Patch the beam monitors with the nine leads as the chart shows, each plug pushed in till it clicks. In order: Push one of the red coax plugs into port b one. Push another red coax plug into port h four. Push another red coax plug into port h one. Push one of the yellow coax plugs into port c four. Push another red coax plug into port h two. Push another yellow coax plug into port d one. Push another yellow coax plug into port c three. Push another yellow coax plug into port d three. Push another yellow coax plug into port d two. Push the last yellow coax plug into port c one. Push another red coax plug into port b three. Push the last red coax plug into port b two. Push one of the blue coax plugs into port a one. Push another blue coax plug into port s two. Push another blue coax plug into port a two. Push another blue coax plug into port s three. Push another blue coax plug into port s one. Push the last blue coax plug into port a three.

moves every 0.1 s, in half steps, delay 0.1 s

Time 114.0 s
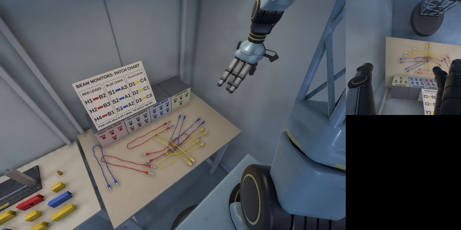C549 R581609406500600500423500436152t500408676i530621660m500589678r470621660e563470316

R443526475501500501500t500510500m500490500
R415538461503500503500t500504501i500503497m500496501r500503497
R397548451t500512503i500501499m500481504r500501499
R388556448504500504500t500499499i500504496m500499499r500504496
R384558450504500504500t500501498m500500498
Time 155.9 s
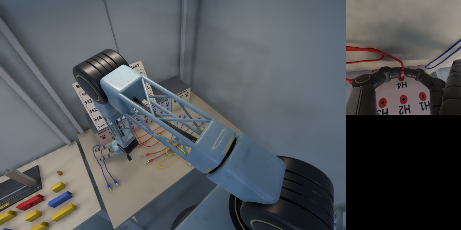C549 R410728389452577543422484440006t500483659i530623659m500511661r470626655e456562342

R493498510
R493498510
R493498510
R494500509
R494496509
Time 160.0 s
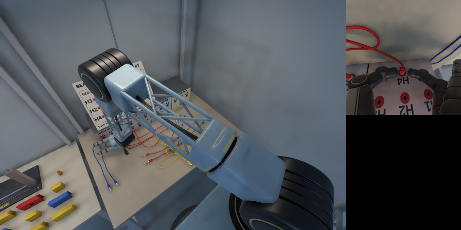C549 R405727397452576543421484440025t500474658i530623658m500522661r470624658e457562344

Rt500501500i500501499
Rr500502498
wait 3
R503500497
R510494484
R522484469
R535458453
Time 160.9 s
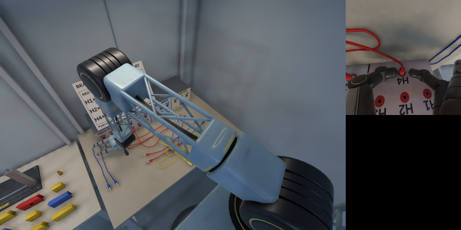C549 R407725394452576543421484440025t500475658i530624657m500523660r470623658e457560343

R548434446499496499500
R562428454496478496500
R573438468493460490500
R579458485491448486500e605432584
R576478491491446486500
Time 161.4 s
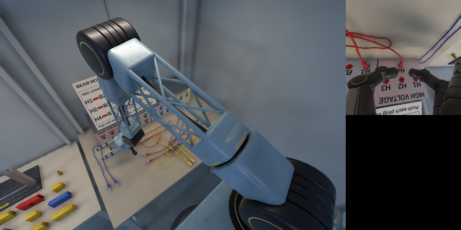C549 R422711383448580529436486424025t500475658i530624657m500523660r470623658e469541349

R575492495491446486500
R571496497493450487500
R568496497496452487500
R564500493496454487500
R554500494496460487500
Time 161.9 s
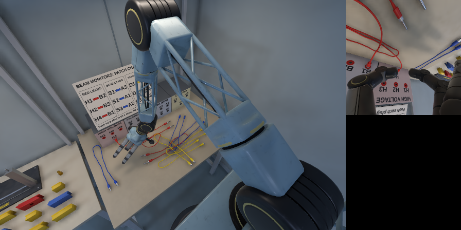C549 R440709381452588502475489404025t500475658i530624657m500523660r470623658e493536366

R541500498497470492500
R531498500499478493500
R525500497500482494500
R527500496500482494500
R527500496499482496500e582514542
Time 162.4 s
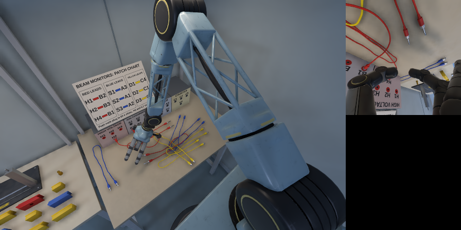C549 R447709380457590494492490401025t500475658i530624657m500523660r470623658e508536375

R525498500499484496500e568510534
R525498500500484494500e530500513
R540500491501476493500e477484483
R561502487501468490500e446472464
R565500488501470490500e450474465
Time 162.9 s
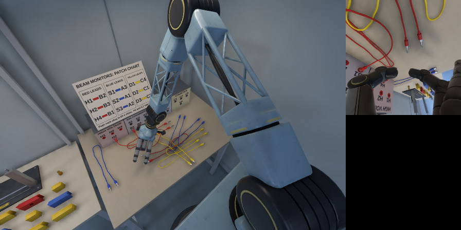C549 R457709379464592487511491401025t500475658i530624657m500523660r470623658e513534376

R551500494501480493500e470484479
R530502498500490497500
R510500499
hold
hold
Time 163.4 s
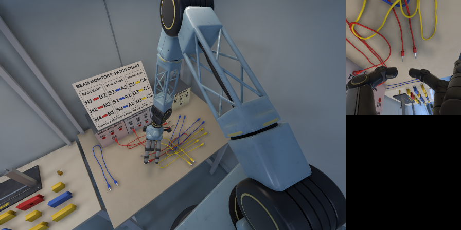C549 R464709378467593484520491402025t500475658i530624657m500523660r470623658e510532374

R500500500
hold
hold
R499512499500498503500
R496528496497498509500
R494550494490500518500e560572556
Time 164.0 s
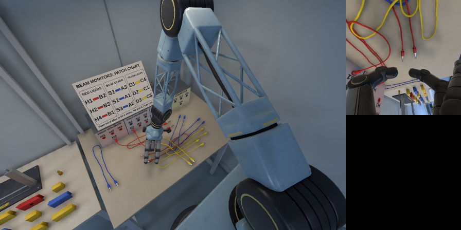C549 R463712377466592484521491403025t500475658i530624657m500523660r470623658e512535377

R491564494486502528500e581600569
R491576492485502535500e580622567
R491578492485502535500e557626553
R493572493489502528500e530608535
R493560496494500517500e516582521
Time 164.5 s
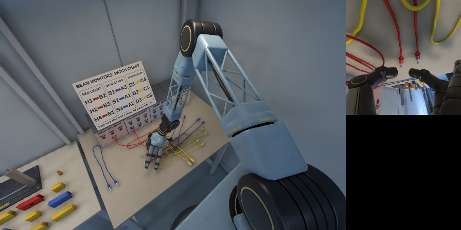C549 R461729375444579473523484404025t500475658i530624657m500523660r470623658e525562390

R497542497497500509500e513554513
R500526500
R501512501
hold
R503506500
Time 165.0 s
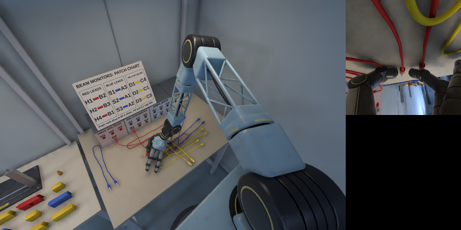C549 R460735375441576473524485404024t500476657i530624657m500523660r470623658e527569391

hold
hold
hold
hold
hold
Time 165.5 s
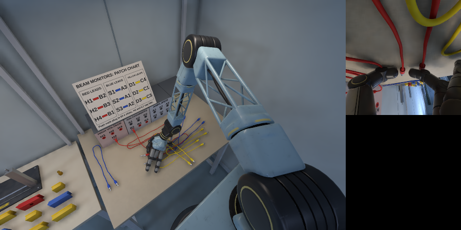C549 R460735375441576473524485404024t500476657i530624657m500523660r470623658e527570392

hold
Rt500499501
hold
hold
hold
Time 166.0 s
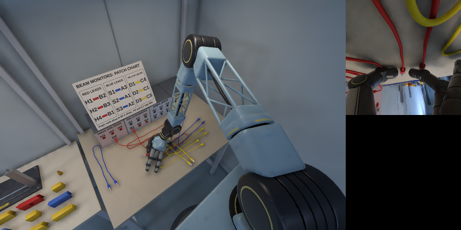C549 R460735375441576473524485404024t500476658i530624657m500523660r470623658e527569392

hold
R501508499
R501510499
R501510499
Rt500498502
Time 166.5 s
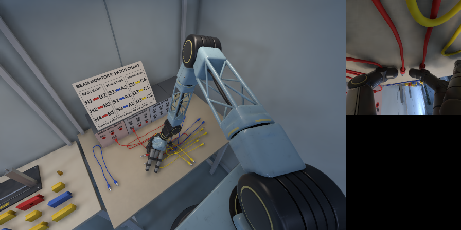C549 R460735375441576473524485404023t500476657i530624657m500523660r470623658e527570392

hold
hold
hold
Rt500497502
Rt500499502m500498500r500502498
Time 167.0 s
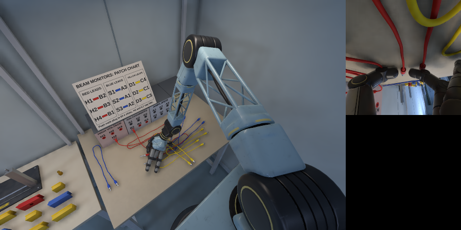C549 R460735375441576474524486404023t500476657i530624657m500523660r470623658e527570392

Rt500503501m500495500
Rt500504501m500495500
R503510497t500504501m500495500r500502498
Rt500504501m500494500
Rm500495500
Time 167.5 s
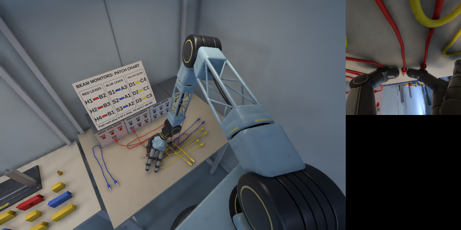C549 R460735376441576474524486404013t500479658i530624657m500515661r470622660e527570392

Rt500503500m500494499
Rt500504500m500494499
Rt500504500m500500499
Rm500502500
Rt500502499i500499501m500495497r500502498
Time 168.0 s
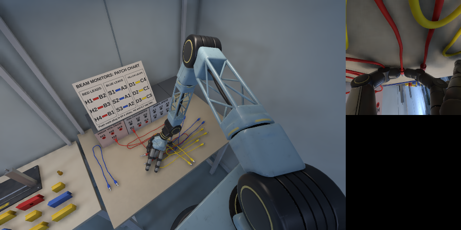C549 R460735376441576474524485404008t500482657i530624657m500513660r470622660e527570392

Ri500496503r500501499
Ri500495504r500499500
Rt500502499i500494505m500494497
Rt500503499i500495504m500493497r500500499
Rt500504499i500495504r500502498
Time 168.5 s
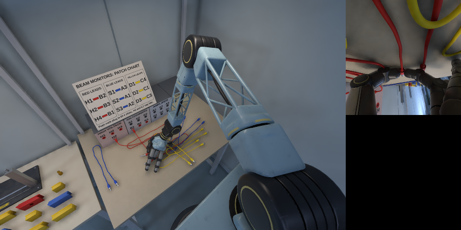C549 R460735376441576473524485404007t500481657i530618663m500511659r470615665e527570392

Ri500496503m500492497r500503498
Rt500505498i500496503m500491496
hold
Rt500507498i500495503m500489495r500501499
hold
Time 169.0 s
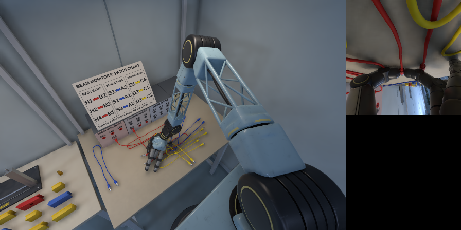C549 R460735375441576473524485404007t500481657i530615664m500511660r470617664e527570392

Rt500508497i500495504m500488493
hold
Rt500509496i500494504m500486492r500502499
Rt500510496i500496503
R500510497m500485491r500501499
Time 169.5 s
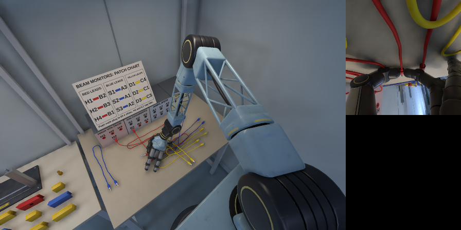C549 R460735375441576473524484404007t500481657i530614666m500511660r470615665e526570391

Rt500511495i500494504m500484490
Ri500495503m500483490r500498502
Rr500496503
Rt500512494i500494504m500482489r500497502
Ri500492505m500481488r500499500
hold
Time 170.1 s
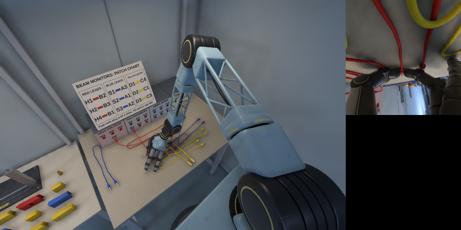C549 R460735375441576473524484404006t500481657i530613666m500511660r470609670e526570391

Rt500513493m500480487r500504497
hold
Rt500514493i500492505m500478486r500504497
hold
Rt500515492m500477485r500503498
hold
Rt500517491i500492505m500476483r500503498
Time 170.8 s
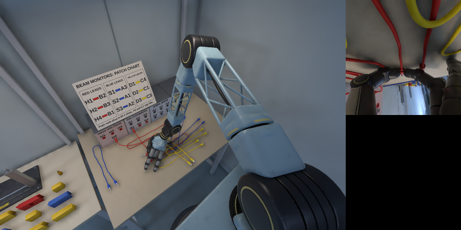C549 R460735375442576472524484404006t500481658i530612667m500510660r470608670e526569391

Ri500503498m500475483r500506496
Ri500514489r500506496
hold
Ri500513488r500506496
Ri500507493r500506495
Ri500502498
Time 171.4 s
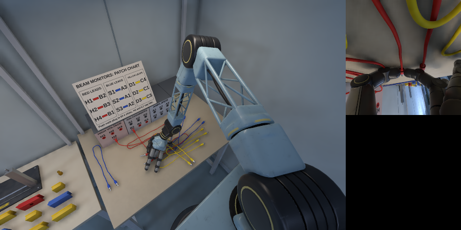C549 R460735376441576473524485404006t500481658i530626656m500511660r470615666e527570391

Rr500506495
Ri500498502
hold
hold
R501484496
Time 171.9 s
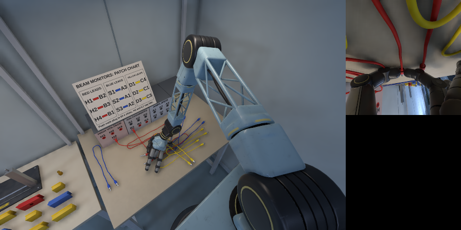C549 R460735376441576473524485404006t500481658i530626655m500511660r470619662e527570392

R501456496
R507414499499502507500
R518386501499502513500e558410493
R533370507499504521500e583408492
R538366507499502527500e593414488
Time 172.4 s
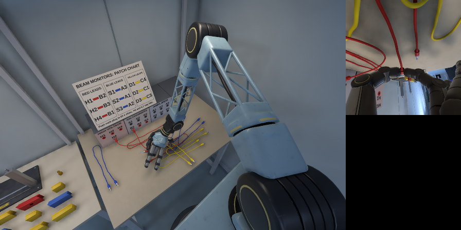C549 R463717376437573474523486404006t500482659i530626655m500510661r470619662e537552390

R542366508499502533500
R544366507497502537500
R547364507497502540500
R545364505499502541500
R545362500499502541500e600448470
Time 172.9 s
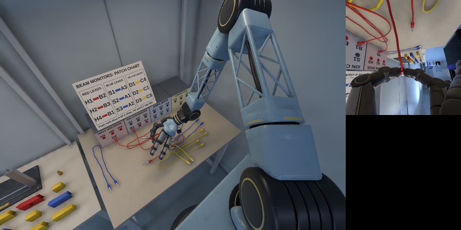C549 R474679378416550476523493403006t500481659i530626655m500510661r470619662e561533384

R545362491497502540500e595448464
R542362483499500535500e580444459
R534362474499500533500
R518360462499498527500
R507362456499498521500
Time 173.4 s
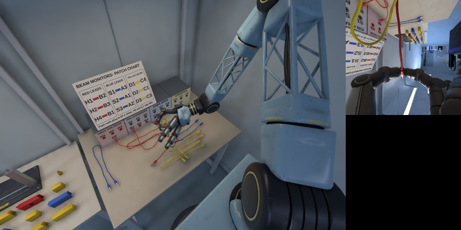C549 R483648374406527478523498403005t500481659i530626655m500510661r470619662e578516372

R493370453
R486380455
R479388453
R476394453e487414408
R473398453e492424405
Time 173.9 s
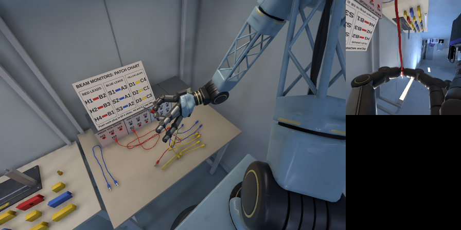C549 R479614361405521477523499403006t500481659i530626655m500510661r470619662e575491350

R476402456e485428401
R477404461e473430397
R477406463
R483406469
R489404475500500503500
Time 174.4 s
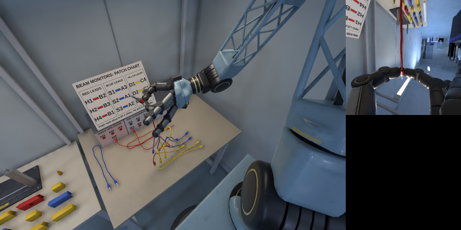C549 R474589352405521477523499403006t500481659i530626655m500510661r470619662e568472321

R490402479
R487402482
R491406486
R494410492
R497418494
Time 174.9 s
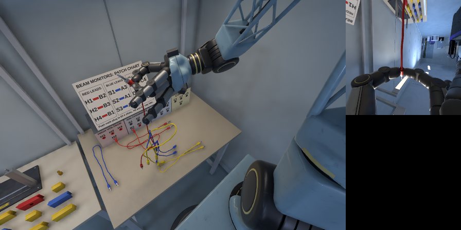C549 R472568347405521477523499403006t500481659i530626655m500510661r470619662e557463290

R497424497
R499436499
R500446503
R501460501
R501468501
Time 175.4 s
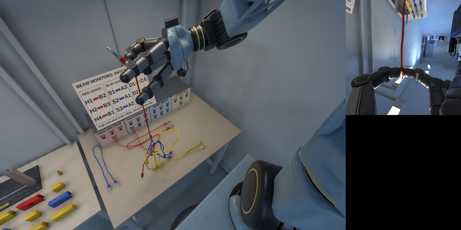C549 R471550347405521477523499403005t500481659i530626655m500510661r470619662e551461275

R500478500
hold
hold
hold
hold
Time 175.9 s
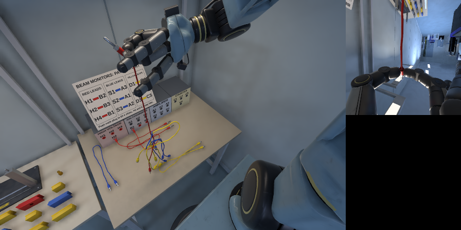C549 R471547347405520477523499403005t500481659i530626655m500510661r470619662e551461273

hold
hold
hold
R489520503500500497500
R473542507501500496500
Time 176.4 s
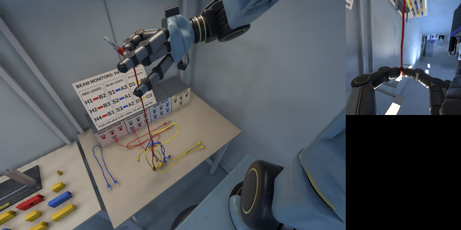C549 R471547347405520477523499403005t500481659i530626655m500510661r470619662e551461274

R452572514500504492500
R436594519500510489500
R424614517500518483500
R415624517498522479500e512514593
R414626519497528475500e505520598
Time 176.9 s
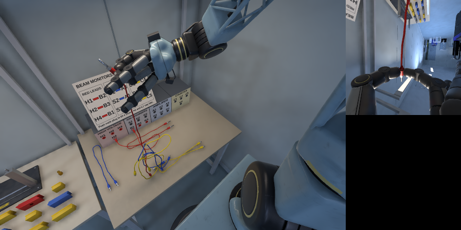C549 R456570351405528484516497401005t500481659i530626655m500510661r470619662e555464296

R417624522497530475500e493524598
R424614520497530475500e478528591
R428604519496528476500e466532582
R436592519494526477500e455530571
R448580516494524480500e448528555
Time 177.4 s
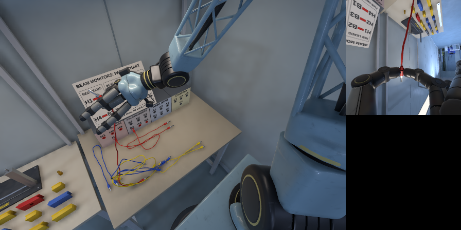C549 R436599357411545503493492401005t500481659i530626655m500510661r470619662e550472322

R456570513496520482500e449524546
R460566509496520484500e445526538
R462566510496520484500
R462570510494520486500
R463572509494520486500
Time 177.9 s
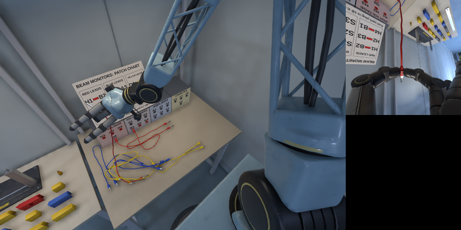C549 R425617360419557515475489404005t500481659i530626655m500510661r470619662e535479333

R466572509494520486500
R469578509493522487500
R470588507493522487500
R472598509493524487500
R475610509491526486500e391560510
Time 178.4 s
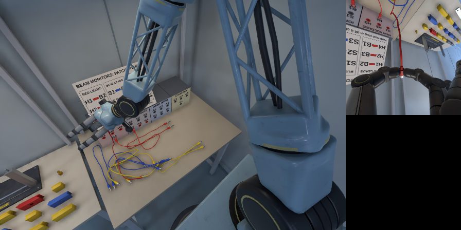C549 R416641362430567524456486411005t500481659i530626655m500509661r470619662e512489337

R477630506489530486500e381576515
R482644504489532486500e376592515
R487648504490532490500
R492646503493530493500
R496640504499528496500
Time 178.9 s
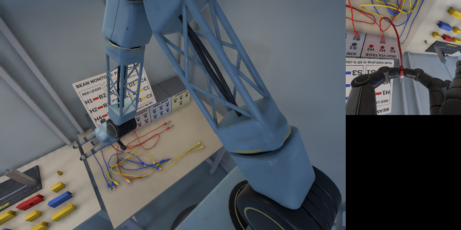C549 R412676364444576533434483427005t500481659i530626655m500509661r470619662e484513342

R492636509500526497500e410620512
R483632517501524499500e425624516
R475624531500520500500
R463592548501512501500
R455556560501508501500
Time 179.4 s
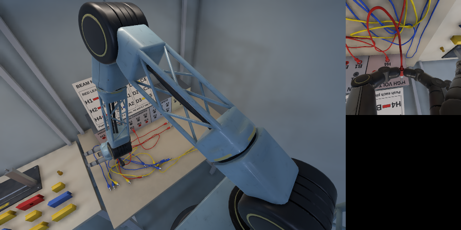C549 R407708370451577542422483440005t500481659i530626655m500509661r470619662e466542346

R459528555
R472514543
R485504524
hold
hold
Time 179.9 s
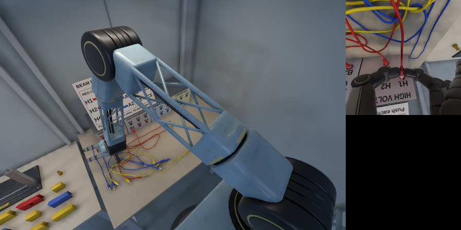C549 R401712378452576543421484441005t500481659i530626655m500509661r470619662e464548347

R500500500
hold
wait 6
R499502501
R496506501
R494508503e499510504
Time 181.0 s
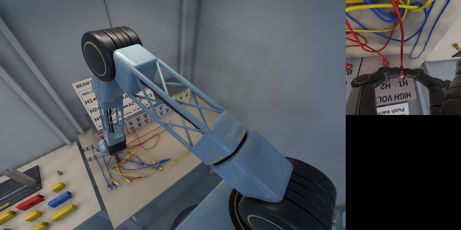C549 R400713379452576543421483441005t500481659i530626655m500509661r470619662e464548347

R494510503e500512506
R496510504e499510504
R496510501e497508500
R493508501e497508500
R492508503e497510500
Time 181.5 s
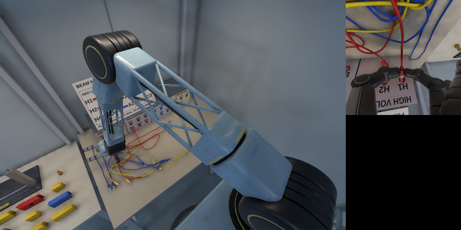C549 R399715379452576543421483441005t500481659i530626655m500509661r470619662e463551348

R493504507e499506501
R494500509e500504503
R496500507
R496500507
R496500510
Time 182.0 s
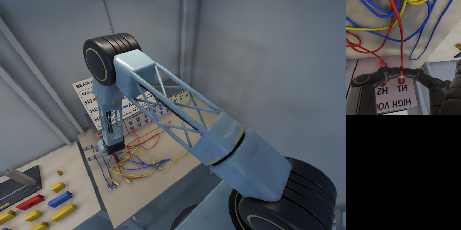C549 R397716381452576543421483441005t500481659i530626655m500509661r470619662e463552348

R494498509
R496494507
R494488509
R494486511
R493486513
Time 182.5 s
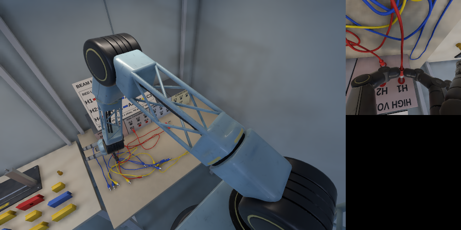C549 R396715382452576543421483441005t500481659i530626655m500509660r470619662e464551348

R497490506
R497490503r500505495
R500500500
Rr500505495
hold
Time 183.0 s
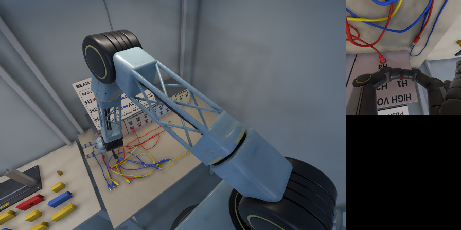C549 R396714383452576543421483441000t500485656i530626655m500503656r470619662e464551348

hold
R501498499
Rt500508496i500499502m500486490r500506495
Rt500499502m500511504
Rt500495502m500515504r500503497
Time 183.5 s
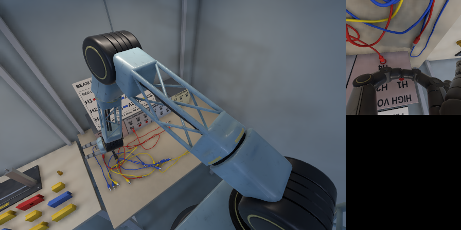C549 R396714383452576543421483441000t500485657i530626656m500503656r470621661e464551348

Rt500492502m500517504r500503497
Rt500491500m500513501
Rr500502498
Rm500504500
hold
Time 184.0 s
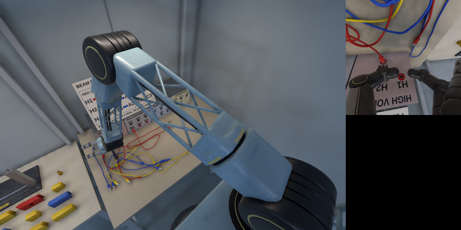C549 R396713383452576543421483441022t500477658i530625657m500521660r470625657e464551348

hold
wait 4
R507494490
R520484474
R528456460
R534422452497500497500e518414473
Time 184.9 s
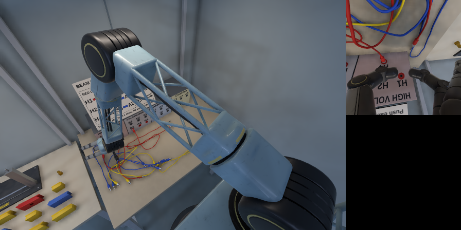C549 R400708378452576543421483441023t500476658i530625657m500522660r470625657e464546346

R545398452494500492500e539388474
R561396453490498487500
R579406454486498483500
R596420451480496477500
R610434446479496473500
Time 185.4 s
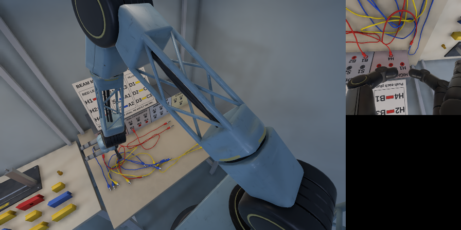C549 R416686366460585535421487441024t500476658i530625657m500522660r470625657e476517338

R620440444477498469500
R623442444476498468500
R621440443474500469500
R624442446476500470500
R621444448477500472500
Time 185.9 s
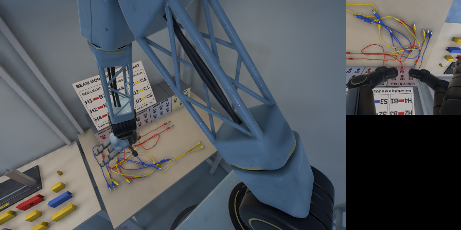C549 R450670351483597515420495440024t500476658i530625657m500522660r470625657e487494320

R611450450480500475500
R597460453484502479500e517458432
R579470463489502483500
R556478474491500489500
R535486487
